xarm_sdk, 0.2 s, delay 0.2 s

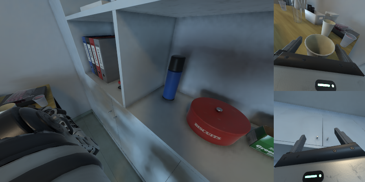R 83 -425 902, 23 -2 97, -50 -86 10, 97. L -6 777 96, -54 82 -21, 83 55 0, 110. Base. Head 38 35. Camera 109 54 536, 65 50 -57, 62 -79 0
right.set_servo_cartesian([83.2, -424.7, 902.0, 5.9, -11.8, 148.8])
right.set_gripper_position(751)
left.set_servo_cartesian([-5.6, 777.4, 96.1, 179.8, -77.7, 123.6])
left.set_gripper_position(850)
base.move(0.0, 0.0, 0.0)
head.move(38.0, 35.0)

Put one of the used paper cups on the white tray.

right.set_servo_cartesian([83.3, -424.8, 902.0, 5.9, -11.8, 148.8])
left.set_servo_cartesian([-8.2, 782.4, 78.0, 179.8, -77.7, 123.6])
head.move(37.9, 35.0)
